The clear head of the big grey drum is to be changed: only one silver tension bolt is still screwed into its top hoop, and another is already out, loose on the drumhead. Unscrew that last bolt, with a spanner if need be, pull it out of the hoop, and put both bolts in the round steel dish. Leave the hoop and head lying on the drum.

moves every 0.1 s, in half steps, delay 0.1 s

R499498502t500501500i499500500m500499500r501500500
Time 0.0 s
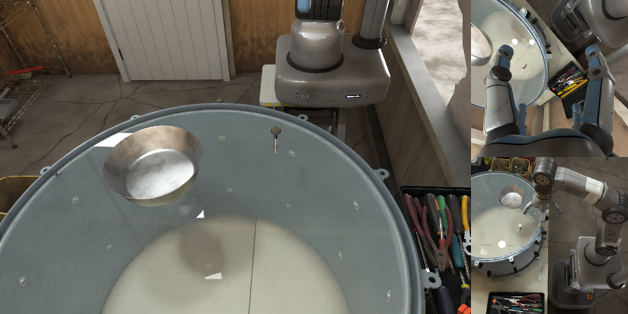C546 R524541369500600500599500489126t500427623i572500623m500572623r428500623e542509429

R491508505500508500500t500512500i488500500m500488500r512500500
R479522508500522500500
R466536513500540500500t500510499i490500499m500490499r510500499
R457548518500554500500t500507499i490500499m500490499r510500499
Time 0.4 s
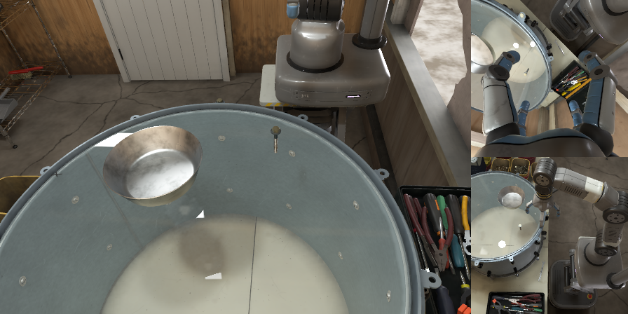C546 R522544370500600500597500477109t500438624i561500624m500561624r439500624e542509430

R447562521500562500500t500506500i489500500m500489500r511500500
R436574522500566500500t500505500i488500500m500488500r512500500
R430580526499566502500t500506500i488500500m500488500r512500500
R427584527499564502500t500507500i488500500m500488500r512500500
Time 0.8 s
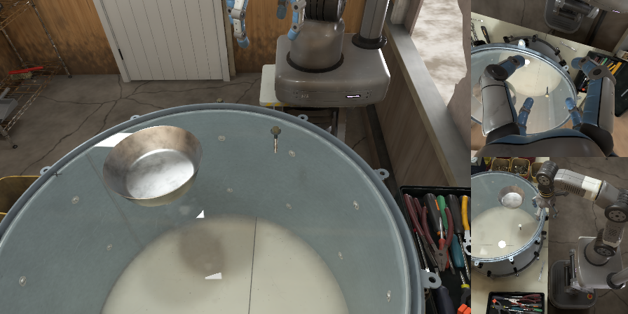C546 R509560374501600500576500435090t500446623i549500623m500549623r451500623e541508433

R431582524500564500500t500508500i488500500m500488500r512500500
R438574523500564500500t500508500i488500500m500488500r512500500
R448560519499564502500t500509500i488500500m500488500r512500500
R458548517501564503500t500512500i488500500m500488500r512500500
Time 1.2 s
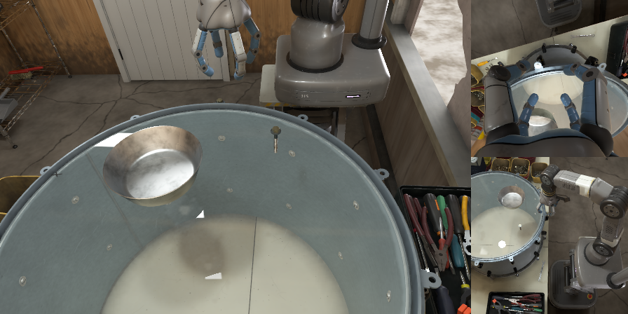C546 R495577379501600500535500406066t500455623i535500623m500535623r465500623e537509432

R470534513501554503500t500512500i495500500m500495500r505500500
R482520507499538502500t500512500i495500500m500495500r505500500
R489512506500524500500t500504500i497500499m500497499r503500499
R494506504500512500500t500509497i482500494m500482494r518500494
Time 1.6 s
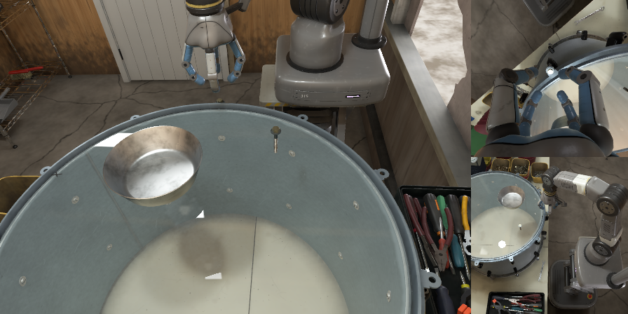C546 R489584381500600500500500400043t500470623i527500623m500527623r473500623e533510430

R499500502500506500500t500505500i499500500m500499500r501500500
R499498502t500510497i488500495m500488495r512500495
R499498502t500518493i480500489m500480489r520500489
Rt500499501i506500502m500506502r494500502
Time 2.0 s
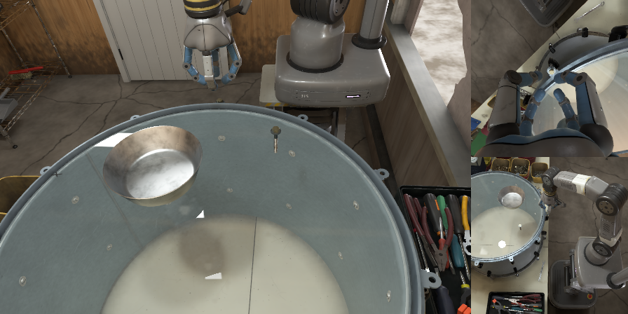C546 R488585381500600500495500400024t500479621i516500620m500516620r484500620e533510429

hold
hold
hold
hold
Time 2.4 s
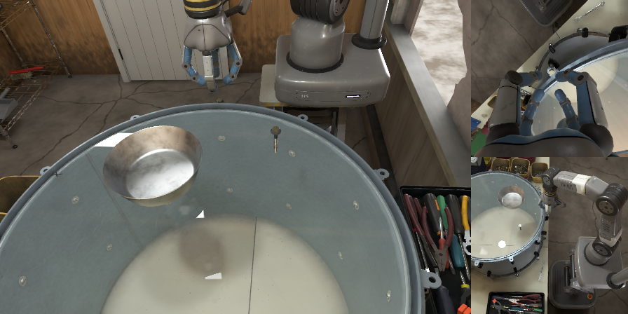C546 R488585381500600500496500400033t500476623i523500623m500523623r477500623e533510429

hold
R500496504
hold
R499498502
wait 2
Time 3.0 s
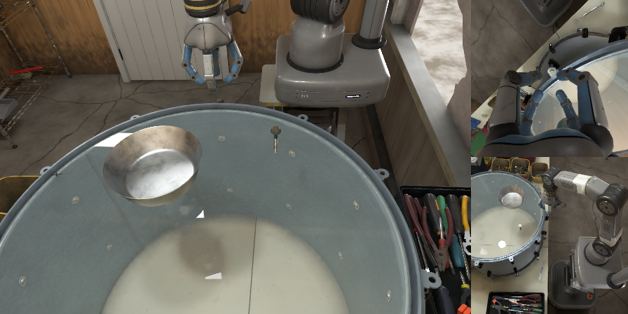C546 R488585381500600500496500400035t500476623i524500623m500524623r476500623e533510429

R520498504500506500500
R543498508500512500500
R562496512500518500500
R579496515500526500500
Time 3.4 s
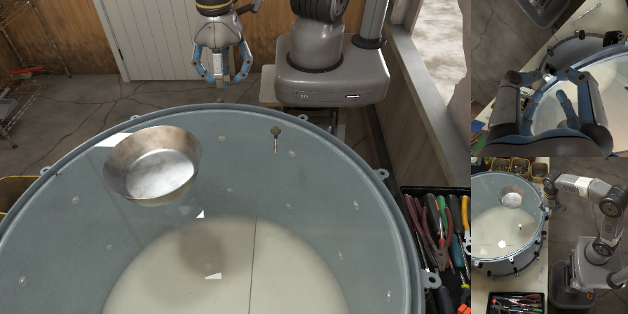C546 R495585382500600500489500401035t500476623i524500623m500524623r476500623e536509431

R597496514498528499500
R610496513498528499500
R617496501501528498500
R621498487501528498500
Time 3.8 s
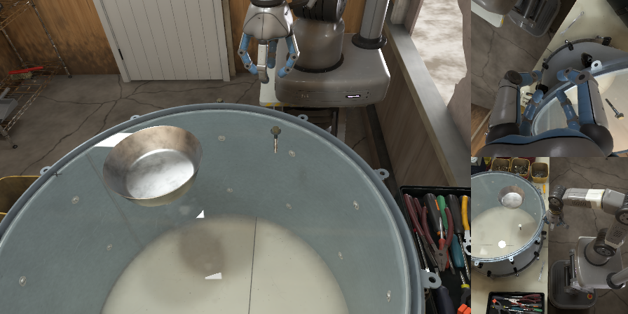C546 R517584385499600500469499405035t500476623i524500623m500524623r476500623e545507442

R618498469501528498500
R615500452499528497500
R610506443499528497500
R604518443499528497500
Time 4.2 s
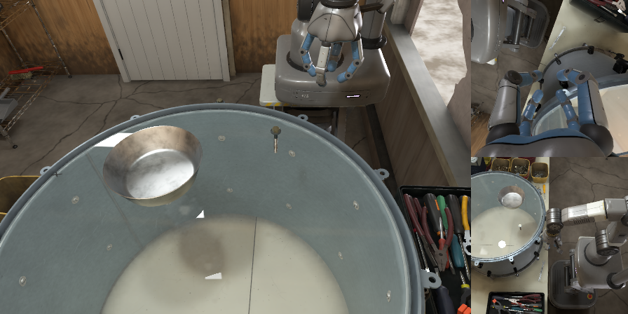C546 R543585377499600500449499414035t500476623i524500623m500524623r476500623e547507443

R582552453499528497500
R556590466499528497500
R529612484499528497500
R508620497499526497500
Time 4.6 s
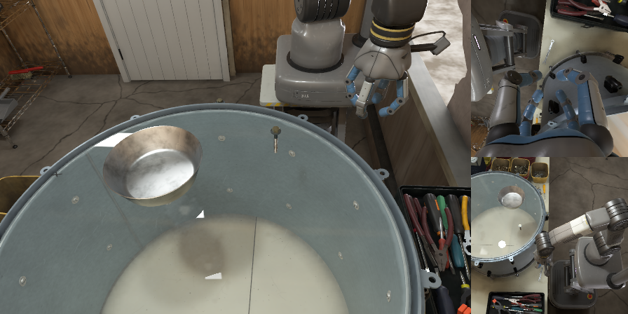C546 R559599368499600501432500427035t500476623i524500623m500524623r476500623e549509429

R497624501498526499500
R496626500498528499500
R497626501498528499500
R497626501498528499500
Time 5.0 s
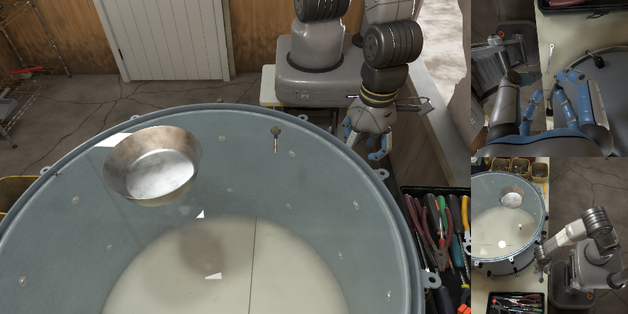C546 R559627367499600501418500442035t500476623i524500623m500524623r476500623e552515412

R497624501498522499500
R496622500498516499500
R494616499
R492606499
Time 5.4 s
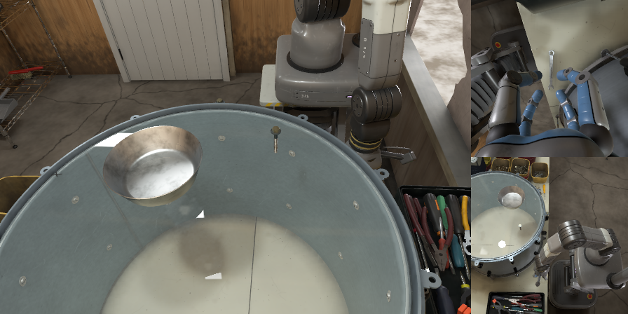C546 R559654367500600501411500455035t500476623i524500623m500524623r476500623e555531393

R490588498
R490570498498500499500
R492548499
R494530499
